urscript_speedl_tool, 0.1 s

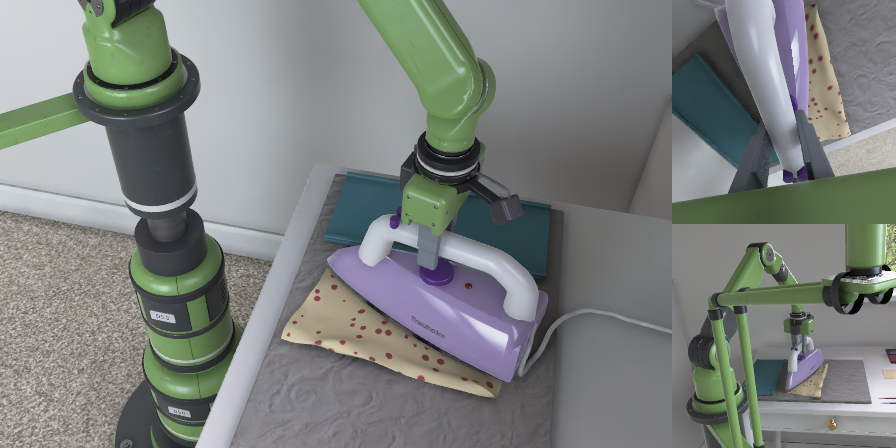R 113 650 606, 0 100 2, -50 1 -86, 29. Camera 769, 0 70 71, 100 0 0

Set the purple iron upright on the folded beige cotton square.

speedl(in_tool([-0.003, 0.001, 0.031, 0.01, 0.02, 0.06]), a=5)
rq_move(88)
